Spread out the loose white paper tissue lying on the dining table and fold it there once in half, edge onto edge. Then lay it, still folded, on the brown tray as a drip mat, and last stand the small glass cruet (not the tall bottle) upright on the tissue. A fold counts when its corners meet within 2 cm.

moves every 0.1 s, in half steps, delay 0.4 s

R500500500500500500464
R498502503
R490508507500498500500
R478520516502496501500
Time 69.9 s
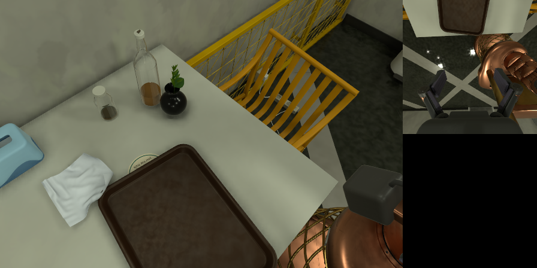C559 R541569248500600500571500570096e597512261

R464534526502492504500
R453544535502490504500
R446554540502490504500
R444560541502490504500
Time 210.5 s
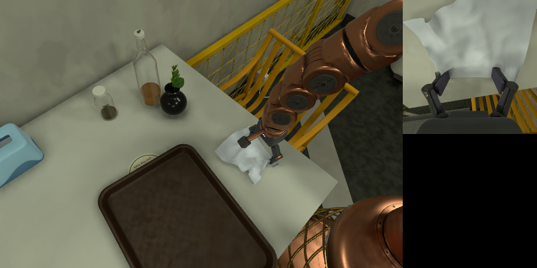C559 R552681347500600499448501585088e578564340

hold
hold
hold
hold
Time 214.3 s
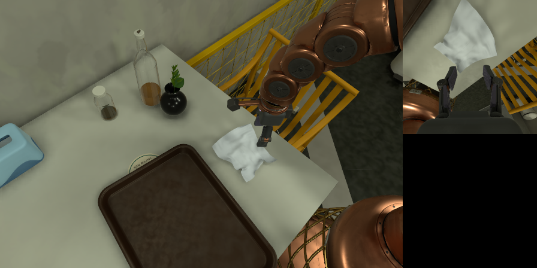C559 R545656346501600500503500600056e581547329

R493514493500538500500
R493514493500538500500
R495516494500538500500
R494520495502538501500
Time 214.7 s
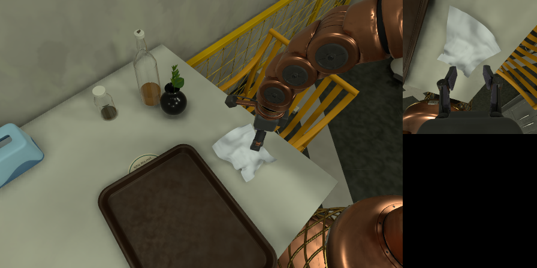C559 R544658344500600500530500595056e577548327

R494520495500538503500
R495522494499536502500
R496522495500536500500
R496526495500528500500
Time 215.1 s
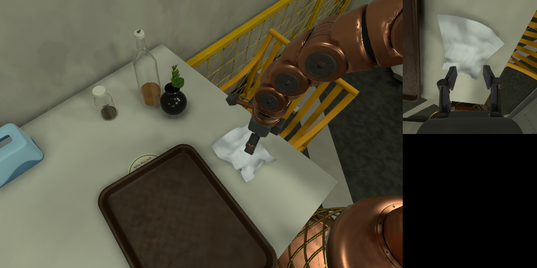C559 R542662343501600500556500583056e573550324

R497530498500518500500
R496536499500508500500
R496540499
R497540498
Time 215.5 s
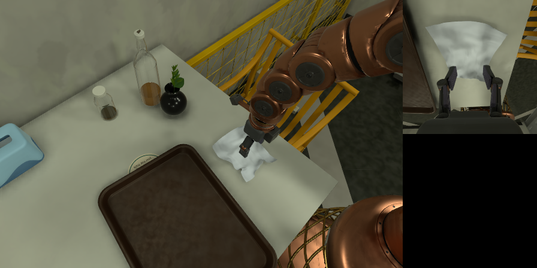C559 R541666342500600500576500565056e569553322

R500534497
R501522498
R501512498
hold
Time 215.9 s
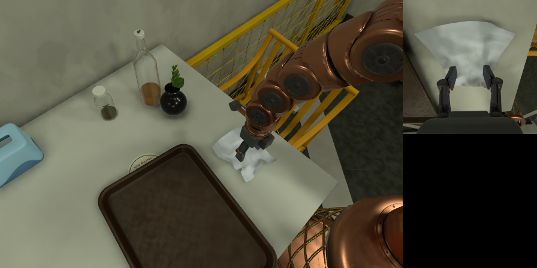C559 R540674341500600500579500561056e564558324

hold
hold
hold
hold
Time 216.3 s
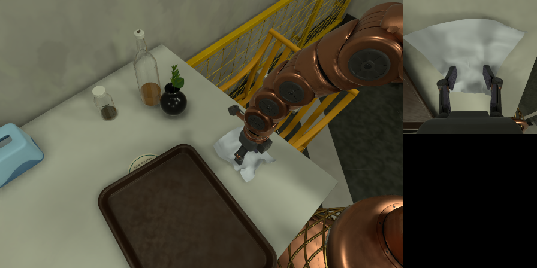C559 R540678341500600500579500561056e562562325

R501506498500500500518
R501510498
hold
R503510500
R503508500
hold
R501504498500500500497
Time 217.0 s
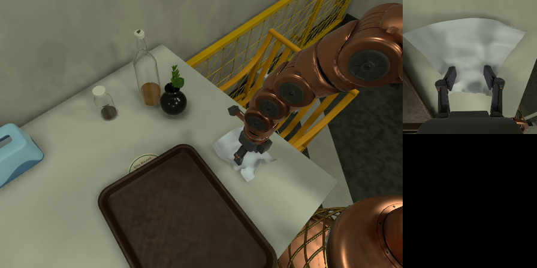C559 R540679341500600500579500561064e562562325

hold
R501504498498500499496
hold
hold
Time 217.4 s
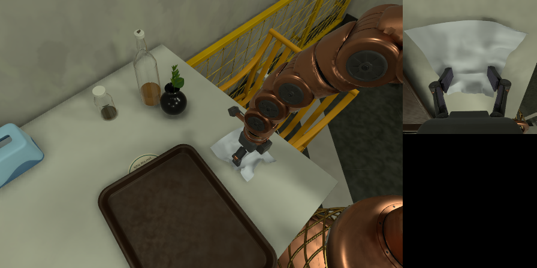C559 R540679341500600500579500561074e562562325

R503506500500500500500
hold
R501502498
R500494500
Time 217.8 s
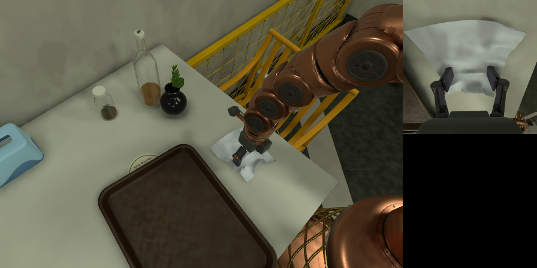C559 R540679341500600500579500561071e562562325

R502482501
R503470502
R503464500500500500503
R503460500
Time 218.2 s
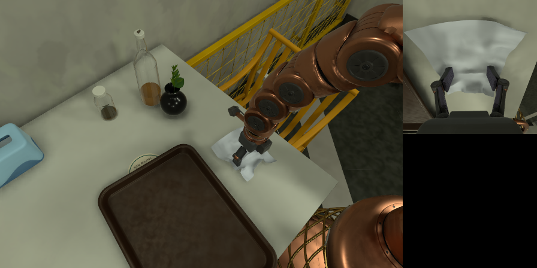C559 R540679341500600500579500561071e562562325

R504458501
R506458502
R506460505500498500500
R507462507500494500500
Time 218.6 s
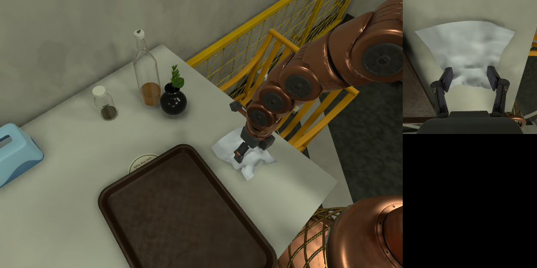C559 R540673341500600500579500561074e564558324

R512466511498492499500
R518468513500492497500
R523470519501492498500
R524470522500492500500
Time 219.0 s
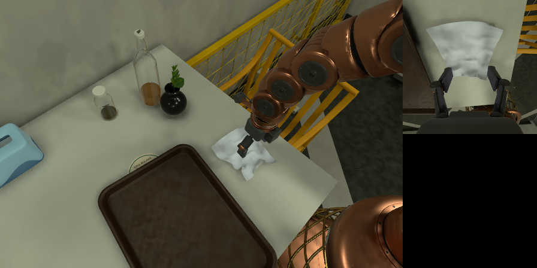C559 R542665341499600500579500561074e569552321

R524472525500492500500
R524476522500492500500
R520484517
R515492511
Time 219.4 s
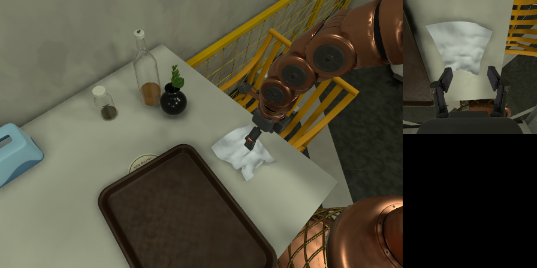C559 R546657345500600500575500566074e575547322

hold
R502500501500498500500
hold
hold
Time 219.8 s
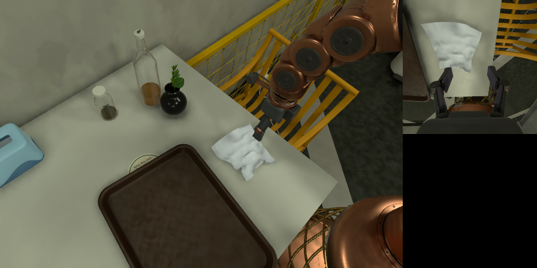C559 R550652349499600500572500570074e581544324

hold
R493500500500504500460
R487502498500510500460
R474506496499518502460
R464508496499526502460
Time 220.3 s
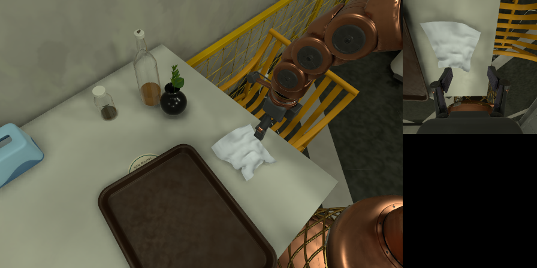C559 R551652349499600500571500570074e582544325

R459512495499532502460
R459518495499536504460
R459524495499536504500
R462528495499536504500
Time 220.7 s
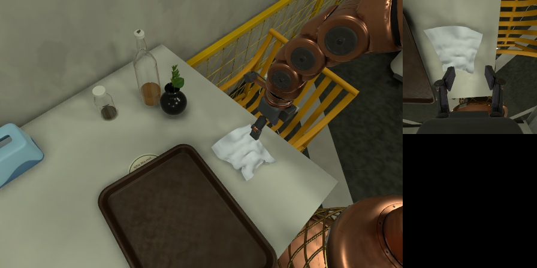C559 R547653349499600500578501563059e579544324

R466532495498536506500
R471532496498538506500
R472532497499538504500
R475534497499534504500
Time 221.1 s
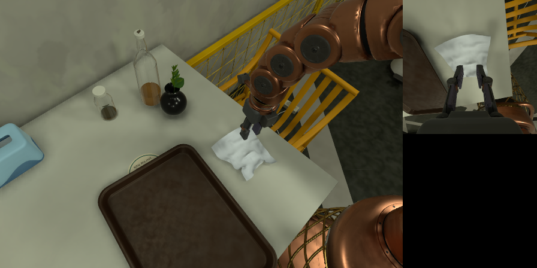C559 R538657348497600499591503541024e571548323

R481540496499524504500
R486544495500512503500
R489546495
R491546499502502501500
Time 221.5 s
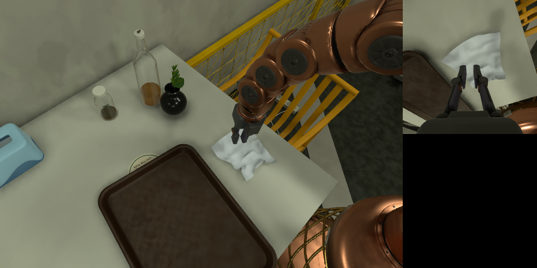C559 R532664347495600499599505515015e564553323

R496536499
R498522499
R500510500
hold
